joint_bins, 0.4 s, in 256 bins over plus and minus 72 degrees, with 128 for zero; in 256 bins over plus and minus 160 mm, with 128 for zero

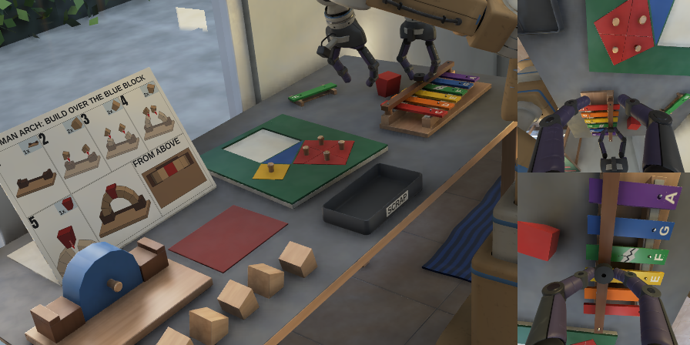R joints 124 -3 -129 93 -48 29 8, 399 -83 81, -1 0 -100, -100 3 1, 22, tips 0 -20 145, 0 19 146. L joints 124 39 -107 104 -71 31 -25, 400 210 182, -2 -29 -96, 100 -8 0, 41, tips 0 29 146, 0 -29 146. Torso joints 380. Base. Camera -377 1477 749, 58 -67 -46, -79 -60 -13

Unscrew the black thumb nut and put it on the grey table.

128 128 128 129 129 128 43 15 128 128 128 128 127 128 128 128 128 128 128 128 128 84 128 128 128 128 128 128 128 128 128 128
